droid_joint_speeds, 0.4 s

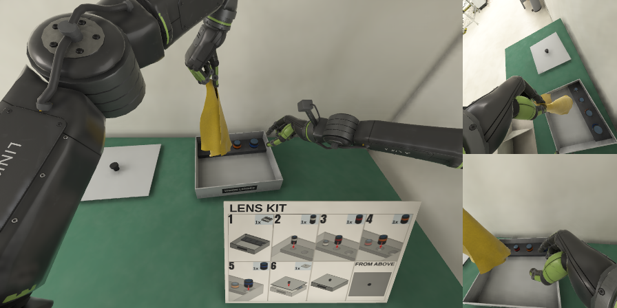R joints 96 56 -110 107 -126 26 -81, 557 -146 208, 11 67 -74, 99 -15 1, 25, tips 15 19 124, 15 74 125, 6 44 74, -10 40 66, -21 39 59. L joints 113 -9 -100 29 96 -116 139, 581 33 388, 14 -26 -95, 22 -93 29, 0, tips 13 -39 125, 18 -53 126, 7 -45 63, -10 -43 56, -22 -42 51. Torso joints 471. Base. Camera 105 -5 620, 68 -2 -73, -3 -100 0

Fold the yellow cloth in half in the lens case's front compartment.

[0.00, 0.00, 0.00, 0.00, 0.00, 0.00, 0.00, 0.74, 0.000, 0.000, 0.000, 0.000, 0.000, 0.000, 0.000, 0.000, 0.000, 0.000, 0.000, 0.000, 0.000, 0.000, 0.000, 0.03, -0.17, -0.37, -0.36, 0.32, 0.01, -0.16, 1.00, 0.000, 0.000, 0.000, 0.000, 0.000, 0.000, 0.000, 0.000, 0.000, 0.000, 0.000, 0.000, 0.000, 0.000, 0.000, 0.000, 0.000, 0.000, 0.000]
